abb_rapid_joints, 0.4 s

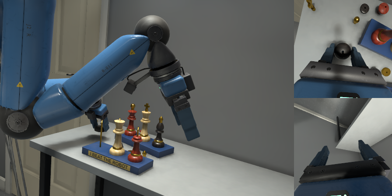R joints 26 -10 144 0 -107 4, 376 -358 281, 41 -20 -89, 49 87 3, 94. L joints 12 0 91 -8 -64 -163, 519 336 55, 42 22 -88, 46 -89 0, 53. Torso joints 784. Base. Camera -95 -835 467, 58 79 -19, 81 -57 10
T_ROB_R: MoveAbsJ [25.7,-10.2,144.4,-0.1,-106.9,4.0], vmax, fine, tool0;
T_ROB_R: g_MoveTo 94.0;
T_ROB_L: MoveAbsJ [11.7,-0.4,91.1,-8.2,-63.7,-162.8], vmax, fine, tool0;
T_ROB_L: g_MoveTo 52.6;
Set_torso [784.1];
Set_base [0.0,0.0,0.0];

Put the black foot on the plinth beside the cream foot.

T_ROB_L: MoveAbsJ [3.7,-5.4,108.5,-10.6,-77.3,-157.4], vmax, fine, tool0;
T_ROB_L: g_MoveTo 42.6;
Set_base [0.0,-0.2,0.0];
